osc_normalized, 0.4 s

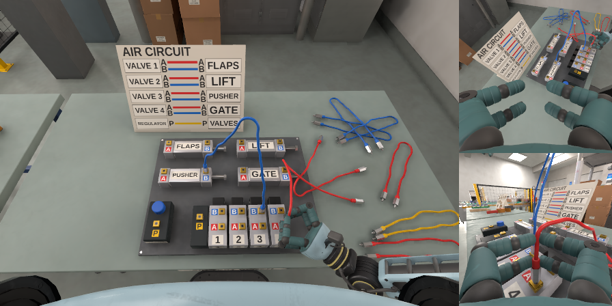R 287 -130 936, 63 77 3, 77 -63 0, 2, tips 19 -7 108, 19 12 109, -19 11 108, -19 -10 108. L 381 382 1241, 45 -60 -66, -86 -50 -13, 26, tips 19 21 109, 19 -21 109, -19 -21 109, -19 21 109. Base. Head 0 57. Camera 121 1 1479, 54 0 -84, 0 -100 0

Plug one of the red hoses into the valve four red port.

[-0.015, -0.007, -0.035, 0.000, 0.000, 0.000, 1.00, 0.000, 0.000, 0.000, 0.000, 0.000, 0.000, 0.000, 0.000, 0.000, 0.000, 0.000, 0.000, 0.000, 0.000, 0.000, 0.000, 0.000, 0.000, 0.53, 0.000, 0.000, 0.000, 0.000, 0.000, 0.000, 0.000, 0.000, 0.000, 0.000, 0.000, 0.000, 0.000, 0.000, 0.000, 0.000, 0.000]
